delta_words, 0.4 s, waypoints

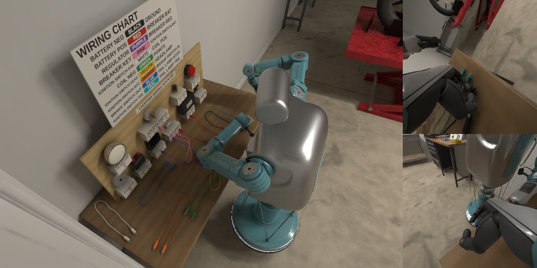R 349 1027 1099, 57 79 22, 1 26 -97, 10, tips 18 29 107, 17 65 107, 6 43 74. L 192 1124 930, -21 97 16, -61 0 -79, 2, tips 17 -35 106, 18 -58 108, 6 -44 65. Base. Camera 1927, -5 78 62, 100 6 0

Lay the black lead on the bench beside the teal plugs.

R close 1t500500500i500500500m500501500 L right 0 open 5t500504501i499495500m500500500 B500500500
